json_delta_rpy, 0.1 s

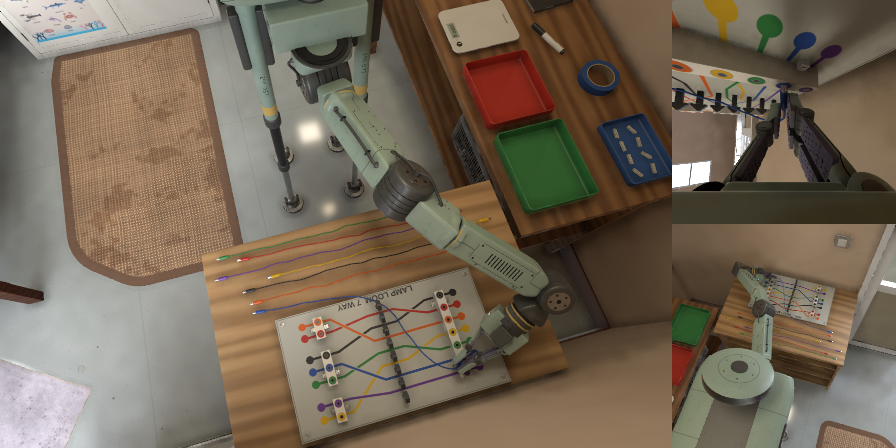R 921 135 68, 36 -73 -58, 90 43 0, 7. Base. Camera 851 -136 1038, -31 8 -95, 26 96 0

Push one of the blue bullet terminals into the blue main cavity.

{"arm": {"position": {"x": -0.4, "y": 2.1, "z": 2.0}, "grip": 0.05}}
